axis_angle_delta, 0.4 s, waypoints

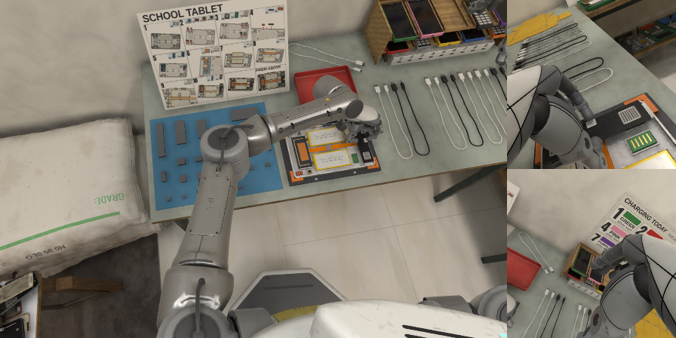R 592 -325 465, 0 0 -100, 100 0 0, 104, tips 9 -10 133, 25 112 135, 7 113 135, -11 113 131. L 590 -218 25, -27 -9 -96, -12 99 -6, 14, tips 16 -29 122, 18 -70 124, 7 -48 72, -11 -45 64. Base. Camera 159 132 956, 36 -1 -93, -6 -100 -1

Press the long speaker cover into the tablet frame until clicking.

right position: 0.0 0.0 0.0; rotation: -0.50 -0.77 -0.38 0.1
left position: 0.0 0.0 -0.4; gripper: 0.0; thumb: -0.2 -0.3 -0.1; index: 0.1 0.4 -0.1; middle: 0.0 0.0 0.0; ring: 0.0 0.0 0.0
base: 0.0 0.0 0.0
